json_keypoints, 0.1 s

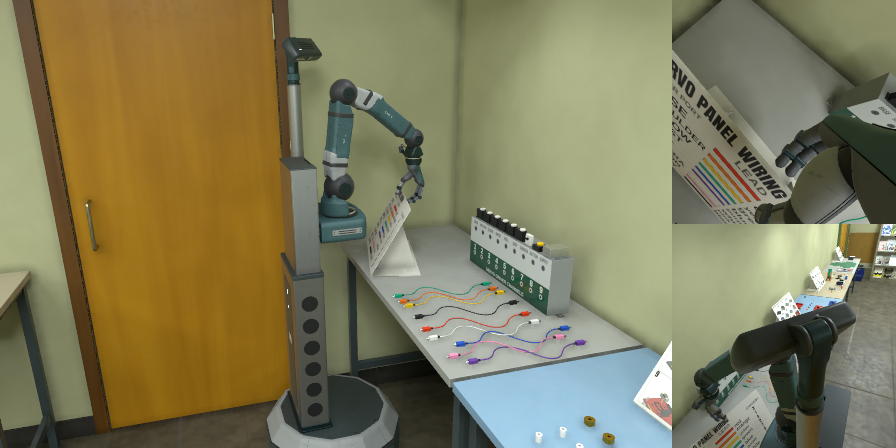R 353 79 265, -60 9 -80, 79 -12 -60, 43, tips 15 18 124, 21 76 125, 4 76 125. Base. Camera -444 -1901 812, 24 93 -30, 97 -26 -3
{"arm": {"points": [424.3, 68.0, 360.9, 327.7, 82.4, 284.3, 377.6, 74.9, 246.1], "thumb": [14.9, 17.7, 124.1], "index": [21.3, 76.0, 125.0], "middle": [3.8, 76.1, 125.3]}, "base": [0.0, 0.0, 0.000]}

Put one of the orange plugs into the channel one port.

{"arm": {"points": [438.5, 62.7, 388.1, 341.6, 79.4, 312.1, 392.7, 70.5, 272.8], "thumb": [14.9, 14.3, 124.1], "index": [21.3, 79.0, 125.0], "middle": [3.8, 79.2, 125.3]}}
